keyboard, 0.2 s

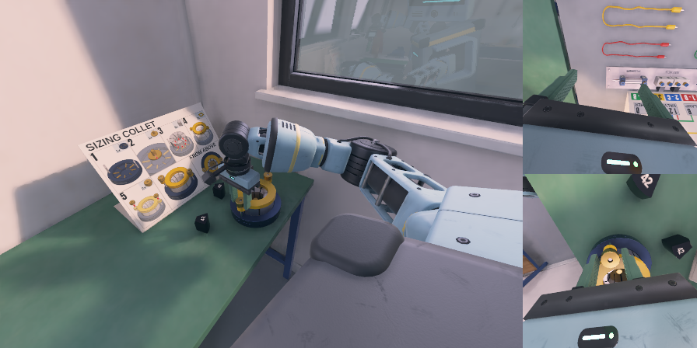R -62 441 432, 0 100 0, -79 0 62, 40. L -630 234 -278, 0 100 0, -71 0 -71, 110. Base. Head -45 38. Camera 540, 0 62 79, 100 0 0

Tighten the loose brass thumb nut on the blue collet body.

R> q24
